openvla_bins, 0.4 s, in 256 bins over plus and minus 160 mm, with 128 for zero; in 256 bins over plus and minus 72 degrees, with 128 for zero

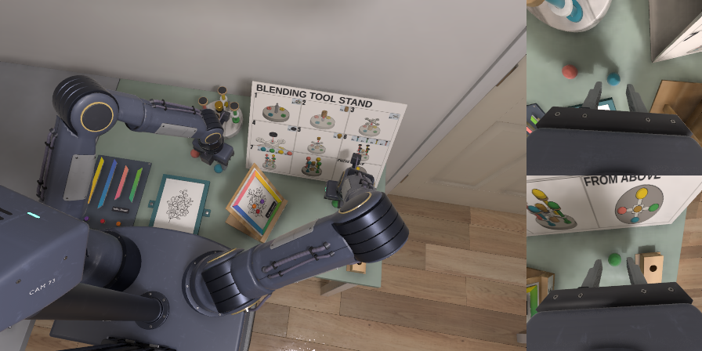R 229 66 1107, 3 20 98, 99 16 -6, 44. L -143 -41 1144, 0 37 93, 88 45 -18, 45. Base. Camera 1105, 0 -37 -93

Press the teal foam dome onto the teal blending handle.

128 128 128 128 128 128 103 128 130 131 129 128 128 103 128 128 128
